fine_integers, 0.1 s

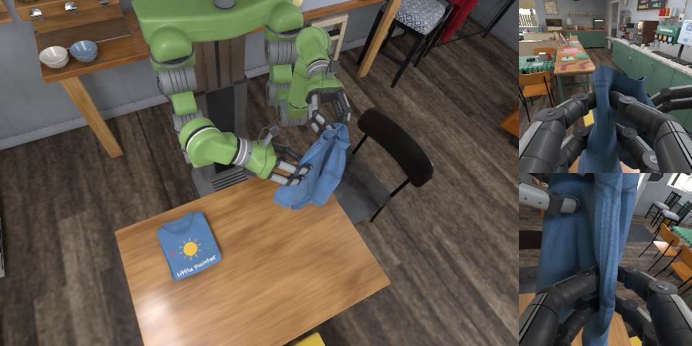R 611 -40 595, 38 82 -42, 91 -26 32, 0, tips 18 -6 148, 18 9 148, -18 8 148, -18 -8 148. L 579 50 661, 93 -29 -21, -29 -96 0, 0, tips 19 8 148, 18 -8 148, -18 -8 148, -18 8 148. Base. Camera 881 -328 1205, -43 27 -86, 43 90 6
61097,-4012,59477,-17248,-16034,-13869,0,1809,-553,14794,1842,925,14829,-1842,805,14837,-1842,-774,14809,57949,4959,66150,22851,-3393,18394,0,1888,784,14770,1842,-753,14813,-1842,-772,14772,-1842,795,14847,0,0,0

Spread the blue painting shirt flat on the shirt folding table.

61200,-4510,59769,-17591,-16397,-13885,0,1833,2474,12841,1842,-3338,11867,-1842,-3373,11863,-1842,3316,11918,57952,4990,66177,22849,-3396,18397,0,1842,-2251,12890,1842,3343,11915,-1842,3272,11921,-1842,-3405,11854,-1,5,-2
